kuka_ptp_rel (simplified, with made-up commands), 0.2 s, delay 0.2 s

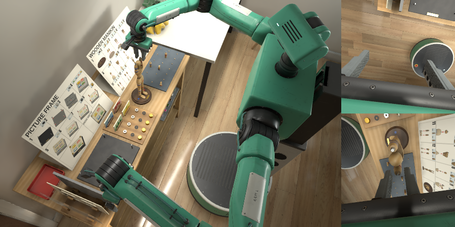R joints 93 19 -84 80 -89 97 154, 654 -45 305, 0 0 -100, 100 -5 0, 24. L joints 11 104 -3 106 105 -94 15, 437 564 366, 0 0 -100, 0 -100 0, 110. Torso joints 648. Base. Camera 245 717 1252, 15 -48 -86, -93 -36 4

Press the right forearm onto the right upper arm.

R: PTP_REL {A1 -1.34, A2 3.17, A3 -0.53, A4 1.07, A5 -1.04, A6 -1.11, A7 -2.24}
R: GRIP(26.4)
